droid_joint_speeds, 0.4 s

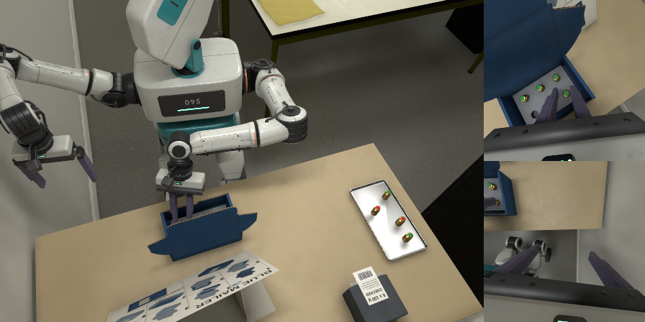R joints -7 123 30 105 -52 99 -151, 353 -366 205, 0 0 -100, 0 -100 0, 128. L joints 109 7 -94 99 -96 80 -101, 464 -72 77, 41 -11 -91, -26 -97 0, 31. Torso joints 206. Base. Camera 913 22 1057, -54 10 -84, 15 99 2

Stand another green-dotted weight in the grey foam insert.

[0.00, 0.00, 0.00, 0.00, 0.00, 0.00, 0.00, 0.00, 0.16, 0.50, 0.03, 0.40, 0.13, 0.14, 0.13, 0.76, 0.001, 0.000, 0.000, 0.000]
